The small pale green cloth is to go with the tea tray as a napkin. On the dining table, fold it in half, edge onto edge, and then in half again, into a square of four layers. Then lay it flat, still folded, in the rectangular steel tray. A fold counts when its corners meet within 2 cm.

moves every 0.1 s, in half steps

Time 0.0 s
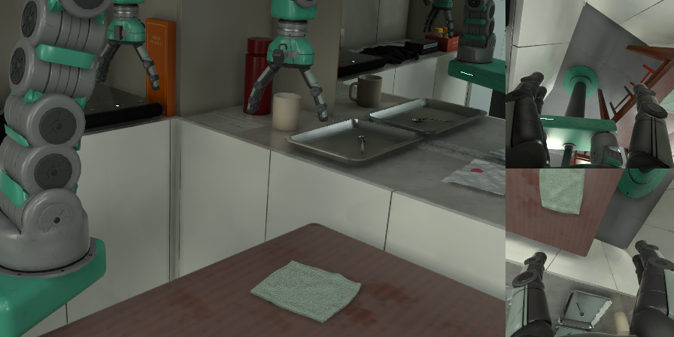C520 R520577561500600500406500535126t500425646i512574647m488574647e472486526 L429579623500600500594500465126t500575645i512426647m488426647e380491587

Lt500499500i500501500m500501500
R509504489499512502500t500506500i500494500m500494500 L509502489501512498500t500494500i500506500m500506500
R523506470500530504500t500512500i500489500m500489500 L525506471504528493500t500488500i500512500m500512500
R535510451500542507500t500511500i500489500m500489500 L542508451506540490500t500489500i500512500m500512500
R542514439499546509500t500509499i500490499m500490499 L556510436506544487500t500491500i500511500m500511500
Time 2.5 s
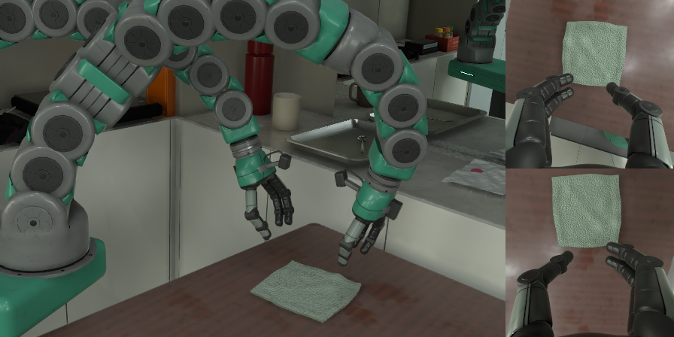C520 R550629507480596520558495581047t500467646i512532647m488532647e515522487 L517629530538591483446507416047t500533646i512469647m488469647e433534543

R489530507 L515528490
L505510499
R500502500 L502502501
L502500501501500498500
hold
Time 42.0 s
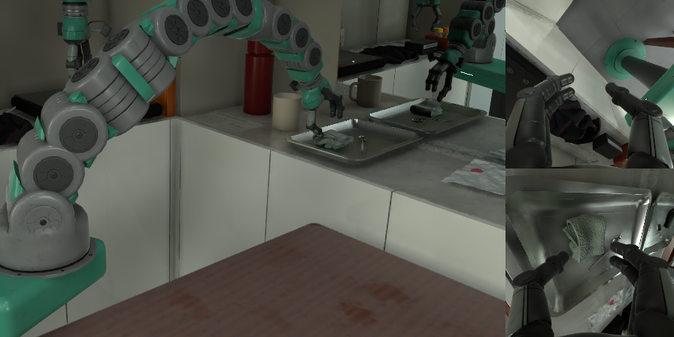C520 R556609658541581542556441558060t500461645i512538646m488538646e488533584 L398581629500600499499499400045t500532645i512470647m488470646e355486590

hold
R502508504497500501500
R504522509494498506500
R508532514492498509500
R515528521493500508500
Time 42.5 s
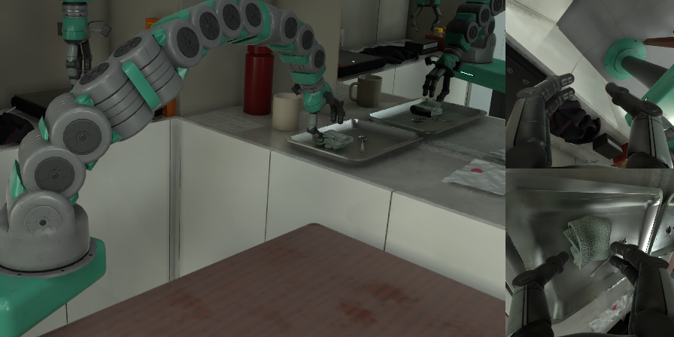C520 R557613660537585538558447561060t500461645i512538646m488538646e492537585 L398581629500600499499499400045t500532645i512470647m488470646e355486590

R518522520495500504500
R521514522
R518508516
hold
R502500501500500500500
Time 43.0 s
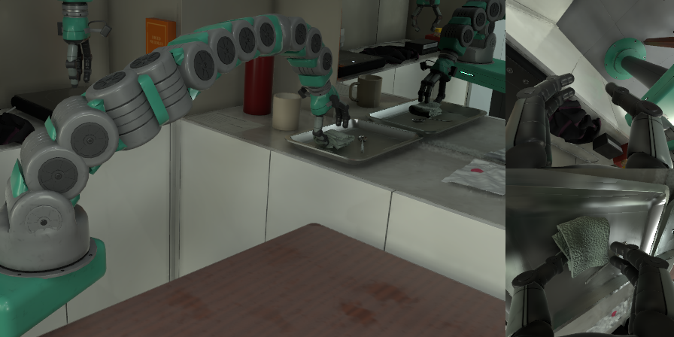C520 R561616664536586537559448562060t500461645i512538646m488538646e499546588 L398581629500600499499499400045t500532645i512470647m488470646e355486590

hold
hold
hold
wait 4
R500504500
R502508501
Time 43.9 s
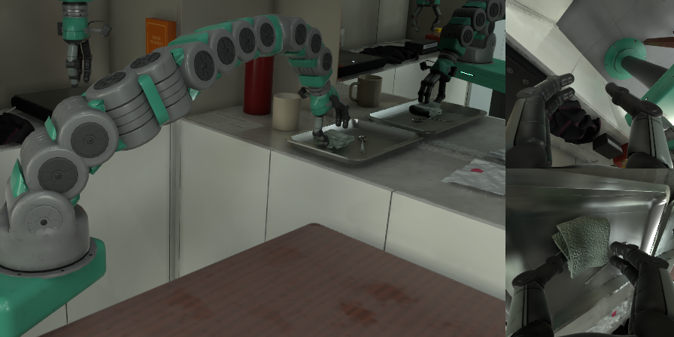C520 R561616664536586537559448562060t500461645i512538646m488538646e499546588 L398581629500600499499499400045t500532645i512470647m488470646e355486590

R502508501
hold
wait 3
R501500498
R506500494
R510502492
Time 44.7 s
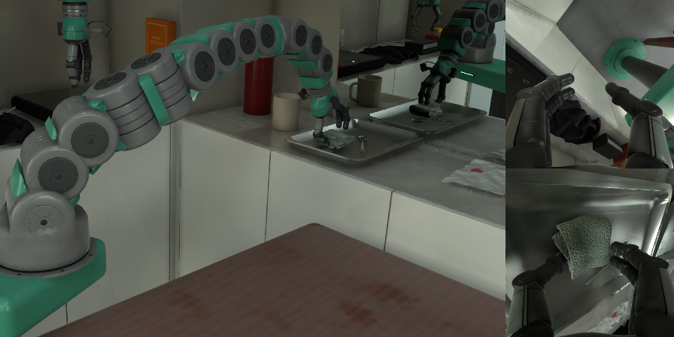C520 R562617664536586537559449562060t500461645i512538646m488538646e500546588 L398581629500600499499499400045t500532645i512470647m488470646e355486590

R512502488
R512500488
R512500488
R510502492
R506502494
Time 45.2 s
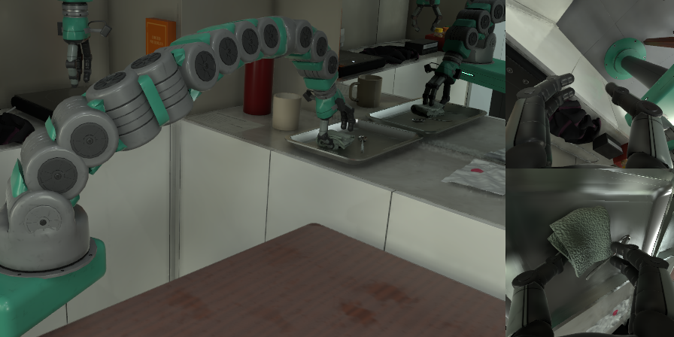C520 R565618661536586537559449562060t500461645i512538646m488538646e502546586 L398581629500600499499499400045t500532645i512470647m488470646e355486590

hold
R500500500
hold
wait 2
R498496499
R496492495
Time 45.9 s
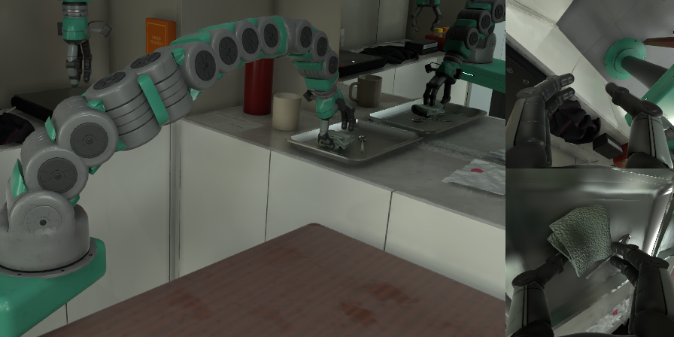C520 R565617661536586537559449562060t500461645i512538646m488538646e502546586 L398581629500600499499499400045t500532645i512470647m488470646e355486590

R488490488
R481486481
R475478475504500498500
R472476469505500496500
R474464466510500492500
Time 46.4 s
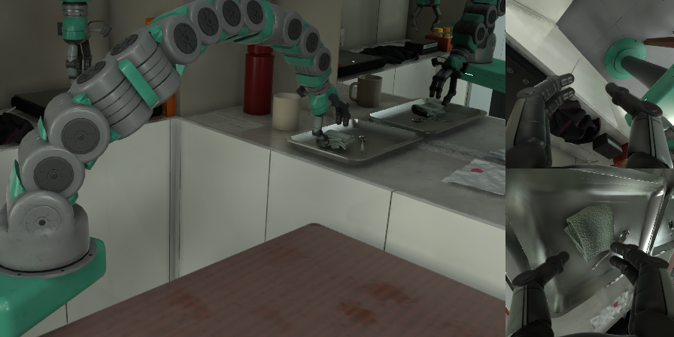C520 R560613655538584540558445561060t500461645i512538646m488538646e493536583 L398581629500600499499499400045t500532645i512470647m488470646e355486590

R476462462512500488500
R480458455513500487500
R482456456514500485500e443448475
R484462460513502487500e456454473
R488480477505502491500
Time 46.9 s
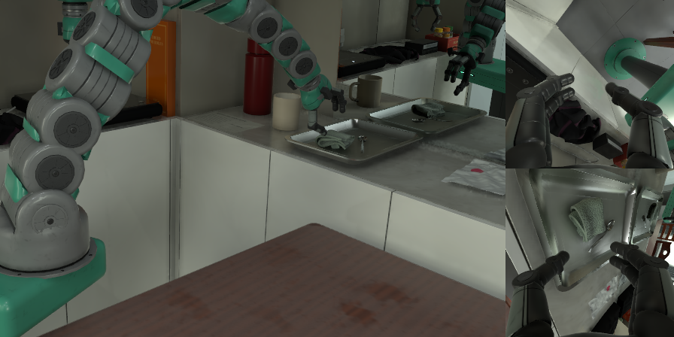C520 R555601643548572551550430552060t500461645i512538646m488538646e479521576 L398581629500600499499499400045t500532645i512470647m488470646e355486590

hold
hold
R500502500
R503502502499498502500
R519504511496492502500
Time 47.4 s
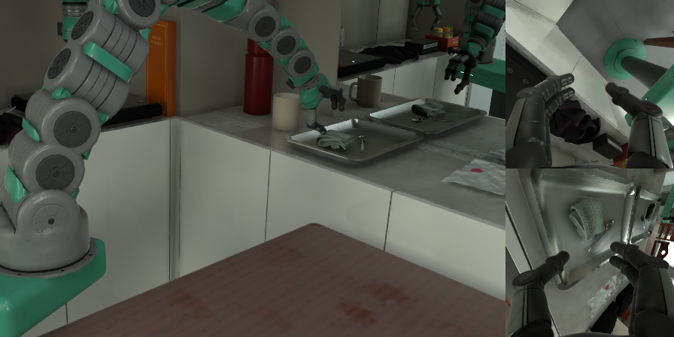C520 R555601644547572550549431553060t500461645i512538646m488538646e478520575 L398581629500600499499499400045t500532645i512470647m488470646e355486590

R534506521492484505500
R544504527491482506500
R548510529490480508500
R549512532493480508500
R547514534493480508500
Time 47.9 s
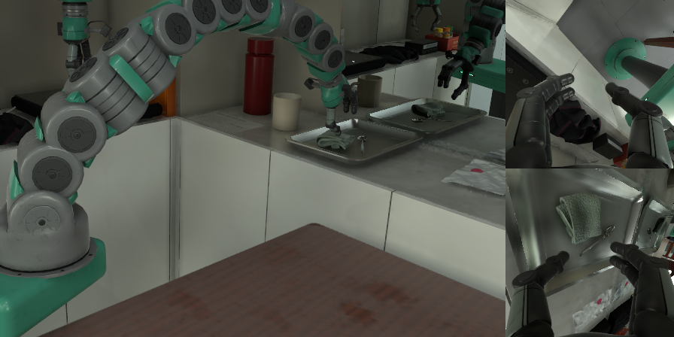C520 R565604650536579549544439566060t500461645i512538646m488538646e496529575 L398581629500600499499499400045t500532645i512470647m488470646e355486590

R545514534494480506500
R541518532494480506500e577566507
R533520530497482505500e563566515
R527522528497486505500e551568520
R525520525498488503500e543576522
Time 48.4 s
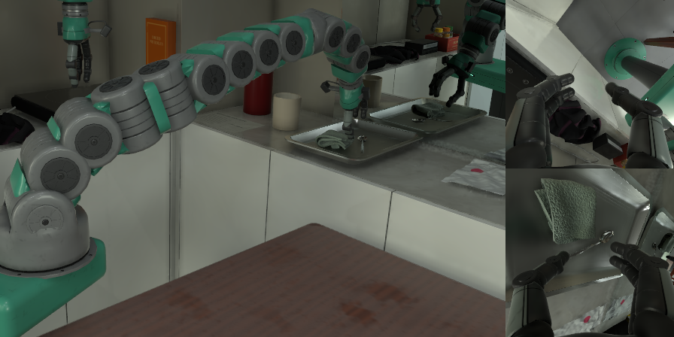C520 R574608658524584548537446576060t500461645i512538646m488538646e514546578 L398581629500600499499499400045t500532645i512470647m488470646e355486590

R520528521496490502500e534582525 L500500500
R515534518497494501500e521576527
R507532516e505546522
R501524510e495508511
R495516504500500500500e492486505
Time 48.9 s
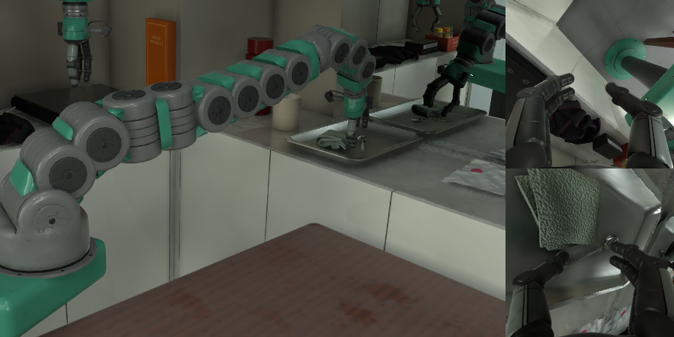C520 R577616662520586547534449579060t500461645i512538646m488538646e519561584 L398581629500600499499499400045t500532645i512470647m488470646e355486590

R492504505e489478503
R491498504e490478501
R488498504
R488498504
R487502506
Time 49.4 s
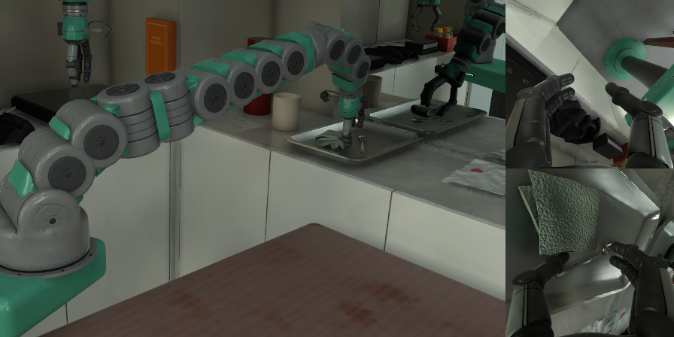C520 R574616664520586547533449579060t500461645i512538646m488538646e516557585 L398581629500600499499499400045t500532645i512470647m488470646e355486590

R491502504
hold
hold
hold
hold
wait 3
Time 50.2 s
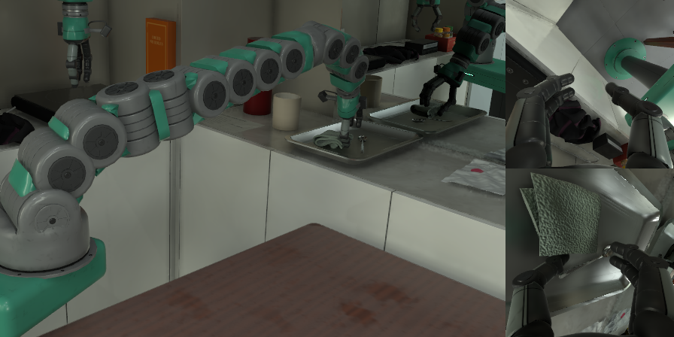C520 R573616664520586547534449579060t500461645i512538646m488538646e515556585 L398581629500600499499499400045t500532645i512470647m488470646e355486590

R505500499
R512498496
R518500494
R520498491
R513488487
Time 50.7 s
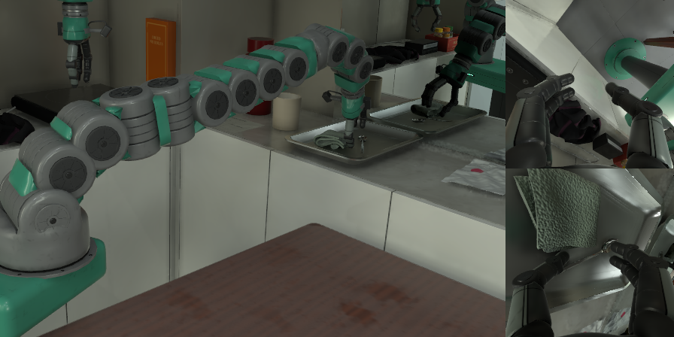C520 R576616663520586547533449579060t500461645i512538646m488538646e518560585 L398581629500600499499499400045t500532645i512470647m488470646e355486590

R505476484503502499500
R493470481504506498500e483432473
R484470476505510496500e471418471
R481472474505512496500e461418476
R475472471507512497500
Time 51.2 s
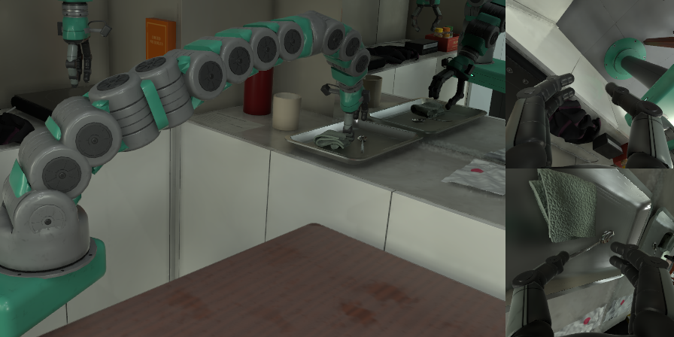C520 R574609658525583549537445575060t500461645i512538646m488538646e512543579 L398581629500600499499499400045t500532645i512470647m488470646e355486590

R470468465507512497500
R465464462506514494500 L500500500
R458466461506516494500
R452468456507516497500
R449470453508518495500
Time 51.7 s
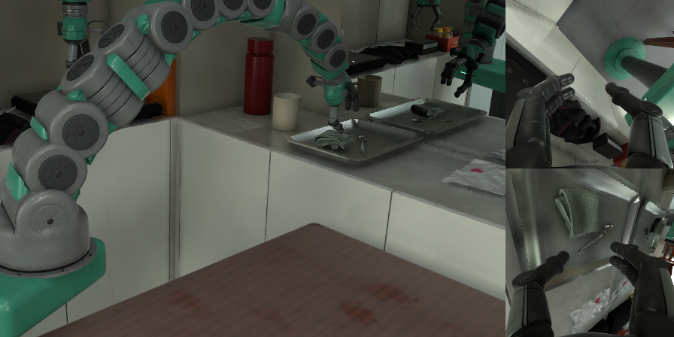C520 R565601647536578552544437564060t500461645i512538646m488538646e495523573 L398581629500600499499499400045t500532645i512470647m488470646e355486590

R448472454506520494500
R455482463506520494500
R466492475508518495500
R481494486505512496500
hold
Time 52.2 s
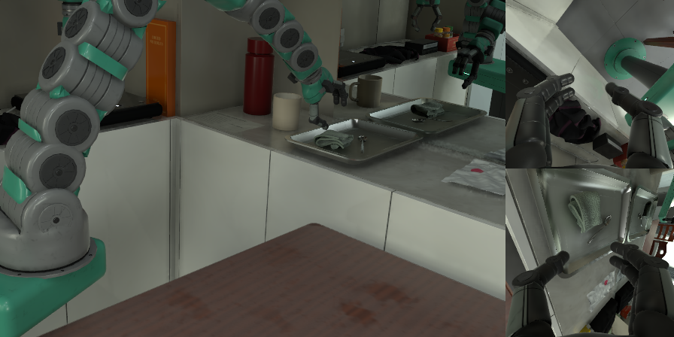C520 R555596637547572551549430552060t500461645i512538646m488538646e480514568 L398581629500600499499499400045t500532645i512470647m488470646e355486590

hold
hold
R502504513496498502500t500502500i500498500m500498500
R502510524492494505500t500507500i500493500m500493500
R500516531490490508500t500512500i500488500m500488500
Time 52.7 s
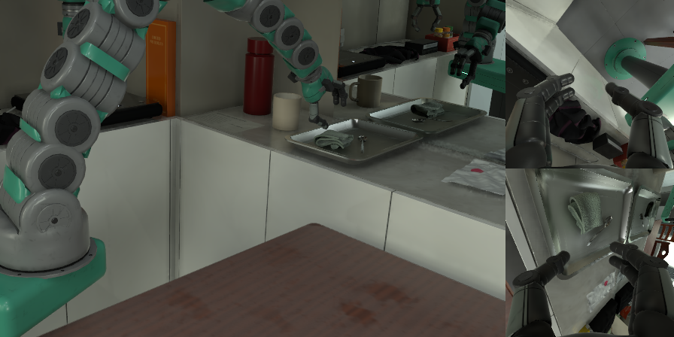C520 R555597640546574549550433555055t500463645i512536646m488536646e480515571 L398581629500600499499499400045t500532645i512470647m488470646e355486590

R501516529490490508500t500512500i500488500m500488500
R501514529491490506500t500512500i500488500m500488500
R503516525493490508500t500512500i500488500m500488500
R503518525493490508500t500503500i500499500m500498500
R504520524491492506500t500507498i500495499m500495499
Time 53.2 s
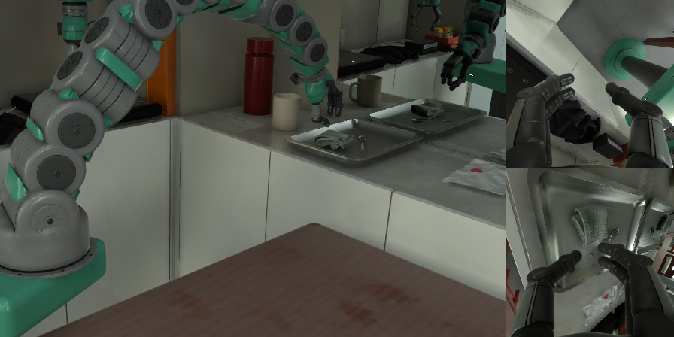C520 R555602647536581546549442565022t500480645i512519647m488519647e487521577 L398581629500600499499499400045t500532645i512470647m488470646e355486590

R503520523491490506500t500502500i500498500m500498500
R506524520493490508500t500504500i500495500m500495500
R505526519493490508500t500502501i500496500m500496500
R505524519491490506500t500506498i500495498m500495498
R504526516491490506500t500514494i500490496m500490496
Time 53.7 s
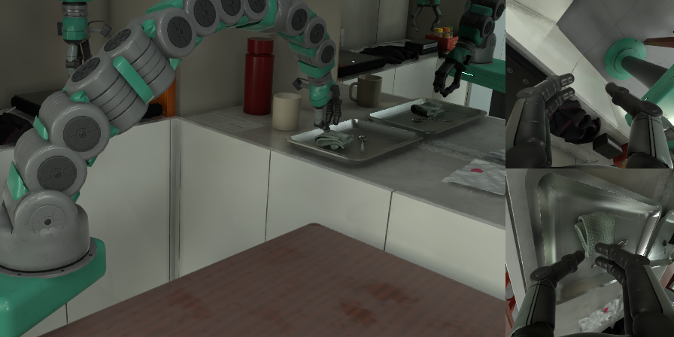C520 R556607652528586542547450573014t500484645i512515646m488515646e495530580 L398581629500600499499499400045t500532645i512470647m488470646e355486590

R504530512493492508500t500501500i500499500m500499500
R504528512497494505500t500502500i500498500m500498500
R504534509t500493504i500504503m500504503
R501532505t500495502i500503502m500503502
R500528504
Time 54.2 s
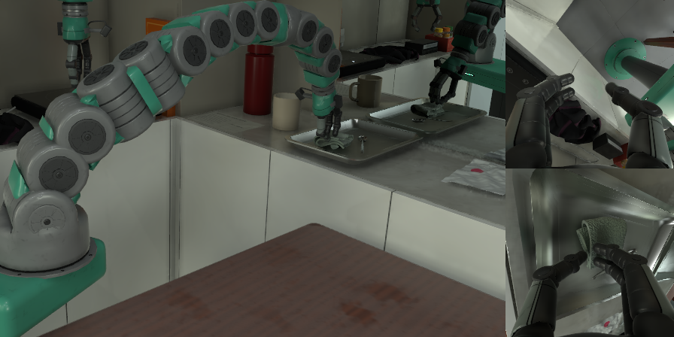C520 R557616656522589539545455577009t500487645i512513646m488513646e501538583 L398581629500600499499499400045t500532645i512470647m488470646e355486590

R501524503i500501500
R501520503
hold
R500504500
hold
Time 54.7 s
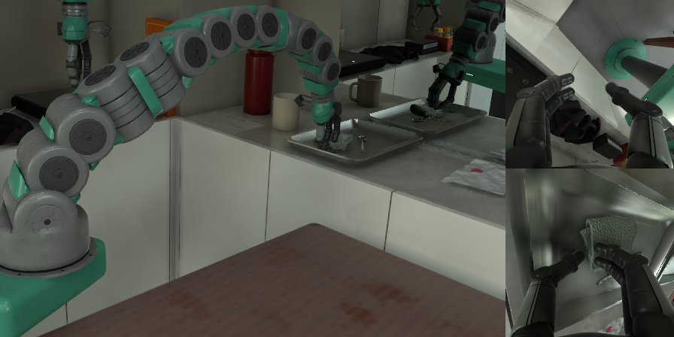C520 R557620656522589539545455577012t500485645i512514646m488514647e501540583 L398581629500600499499499400045t500532645i512470647m488470646e355486590

hold
hold
R500502500
hold
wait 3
R499490497t500494500i500506500m500507499
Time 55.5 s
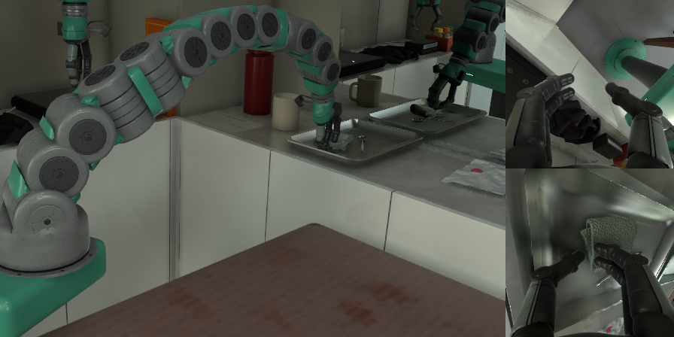C520 R557620656522589539545455577012t500485645i512514646m488514647e501540583 L398581629500600499499499400045t500532645i512470647m488470646e355486590

R499478495t500489500i500513500m500514499
R498468492501502498500t500484500i500519500m500521499
R500466488502504497500t500486500m500516500
R500464484506506494500i500508500m500508501
R500466484509508494500m500501501
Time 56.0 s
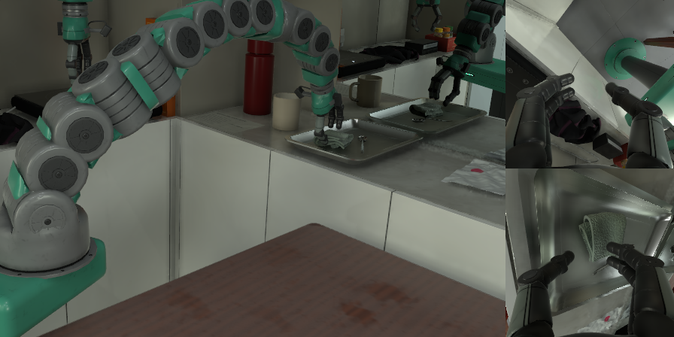C520 R557613653526587541545452575049t500467646i512533647m488534646e497533581 L398581629500600499499499400045t500532645i512470647m488470646e355486590

R500464481509510494500
R503464480510512492500
R502468478510512492500
R500470477509510494500
R499470474509510494500
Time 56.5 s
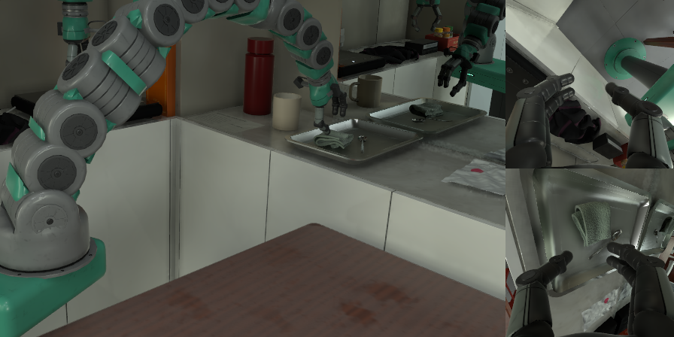C520 R557603648535581546549442565050t500466645i512533647m488533647e489523576 L398581629500600499499499400045t500532645i512470647m488470646e355486590

R498474473509510494500
R494474471508510491500
R493478470508510491500
R487484471510510492500
R484488472509510494500
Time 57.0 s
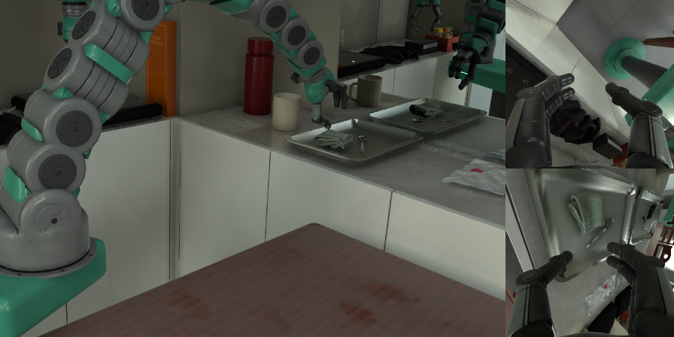C520 R556598641544575550549434556050t500466645i512533647m488533647e482515570 L398581629500600499499499400045t500532645i512470647m488470646e355486590

R490492482503508495500
R497500493
hold
R500500500500500500500
hold
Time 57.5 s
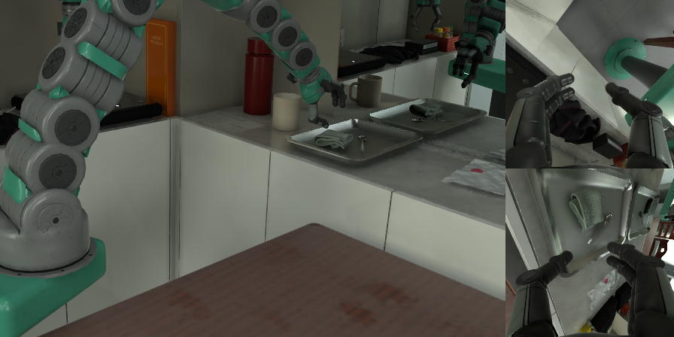C520 R555597638548572550550431552050t500466645i512533647m488533647e479514569 L398581629500600499499499400045t500532645i512470647m488470646e355486590

hold
R504500509490484482500
R505498519481466465500
R504502524477460458500
R504506521477460458500
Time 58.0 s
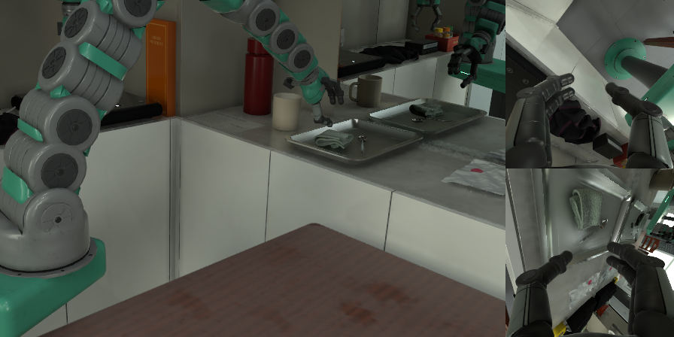C520 R556596641553568552524430567050t500466645i512533647m488533647e479515570 L398581629500600499499499400045t500532645i512470647m488470646e355486590

R504508521477460458500
R503512518477460458500
R505514519478460456500
R505514519478460456500
R506514518477460458500
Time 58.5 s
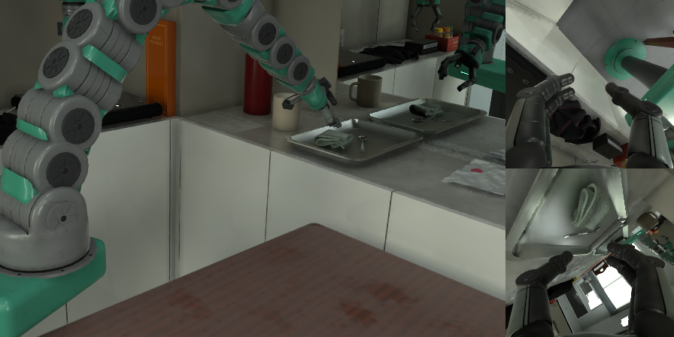C520 R557599646557558559471448580050t500466645i512533647m488533647e483520570 L398581629500600499499499400045t500532645i512470647m488470646e355486590

R505514515478460459500
R503516514479460457500
R503518514478460456500
R504520512477460458500
R504522509479462461500
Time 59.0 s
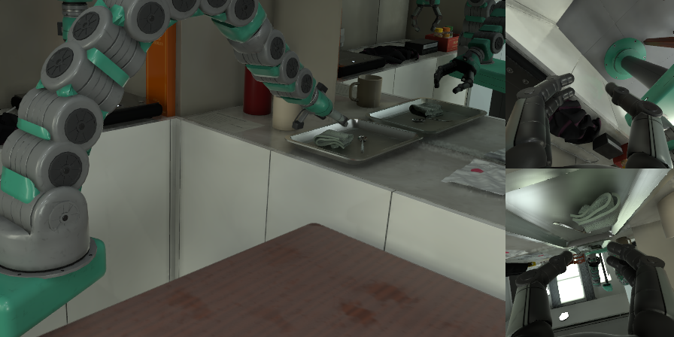C520 R558603651554550568429485568050t500466645i512533647m488533647e490527568 L398581629500600499499499400045t500532645i512470647m488470646e355486590

R504522509486472473500
R502524508493486484500
R501524505497494493500
R502522504
R501512503
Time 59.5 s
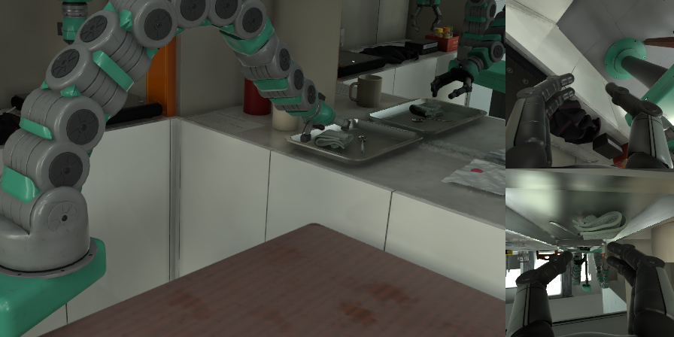C520 R559609653551547572419500558050t500466645i512533647m488533647e494532569 L398581629500600499499499400045t500532645i512470647m488470646e355486590

hold
R500498500
hold
hold
hold
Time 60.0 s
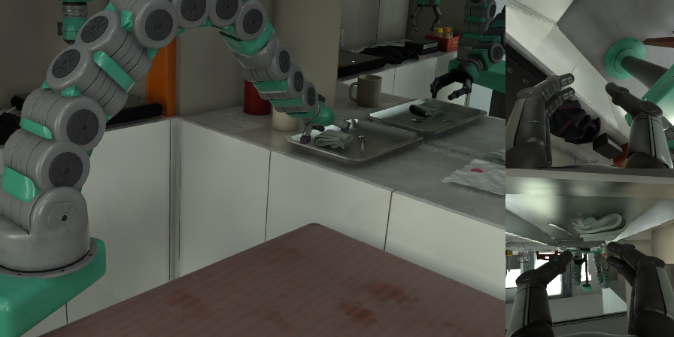C520 R559610653551547572419500558050t500466645i512533647m488533647e493533569 L398581629500600499499499400045t500532645i512470647m488470646e355486590

R501498505499500502500t500505500i500495500m500495500
R502496508498500503500
R503496507497500505500t500505500i500495500m500495500
R505496503495500504500t500502500i500499500m500499500
R508482510t500506499i500496499m500495499
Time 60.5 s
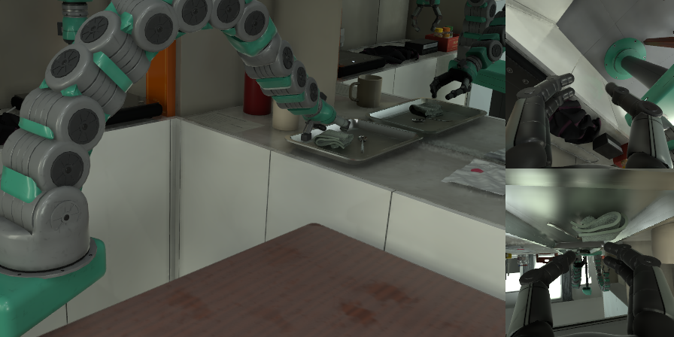C520 R559609654550550571419499558040t500471646i512528647m488528647e495532568 L398581629500600499499499400045t500532645i512470647m488470646e355486590

R510458525501500498500t500502500i500498500m500497500e506498487
R510456525t500504499i500497499m500496499e504508482
R509478512498500503500t500509498i500493499m500493499
R503518495493500508500t500500501i500499500m500500501
R509540489489502510500t500497501i500501501m500502501
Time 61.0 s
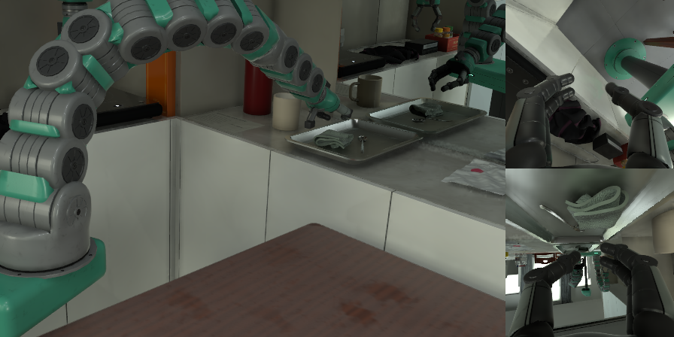C520 R561603658548552571418498557027t500479644i512523646m488522646e496537563 L398581629501600499499499400045t500532645i512470647m488470646e355486590

R515530507487502511500
R517506527488500512500 L500500500
R516498540487498513500
R514506546486498515500
R510520553485498517500e501524590
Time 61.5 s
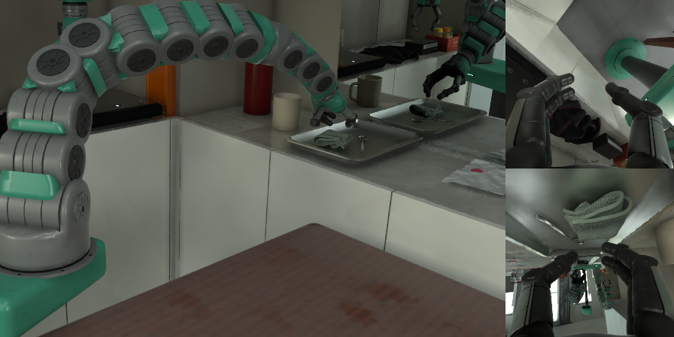C520 R564608663539566564418494556034t500474645i512525647m488525647e493542577 L398581629500600499499500400045t500532645i512470647m488470646e355486589

R510534546485500517500e515532579
R504542535485498517500e520538564
R502538524488498512500e518532539
R500538512493500508500
R500526504
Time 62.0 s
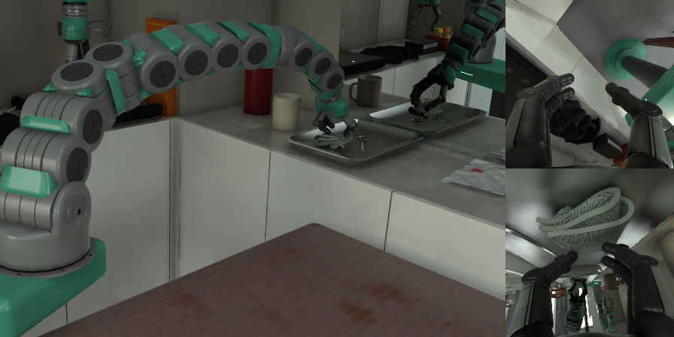C520 R565618671529577556418490556034t500474645i512525647m488525647e498551591 L398581629500600499499499400045t500532645i512470647m488470646e355486589

R500520500
R500512500
hold
R504506505
R505506510
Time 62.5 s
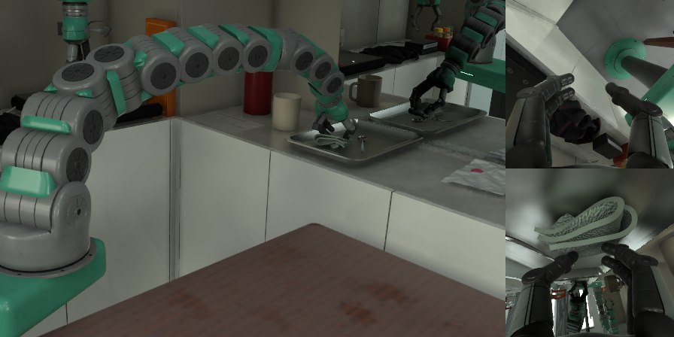C520 R565620671529577557418490556033t500475645i512525646m488525647e498552592 L398581629500600499499499400045t500532645i512470647m488470646e355486590

R508508517
R508506521
R510506522i500502501
R510508522t500498501
R507508519
